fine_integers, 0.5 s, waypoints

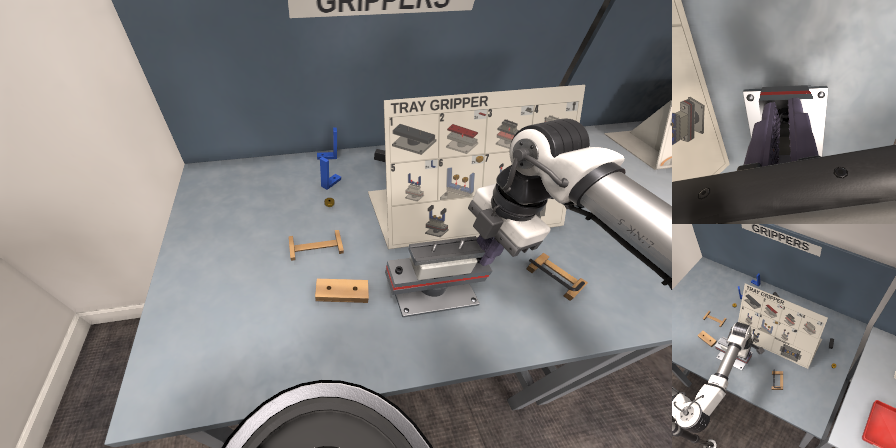R 561 -295 85, 0 0 -100, -96 -27 0, 11. Base. Camera 249 -5 527, 67 -5 -74, -7 -100 0
56126,-29524,8503,-25057,18949,-50,1050,0,0,0

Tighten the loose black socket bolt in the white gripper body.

56127,-29520,8494,-25074,18926,-52,2548,-5,9,-2
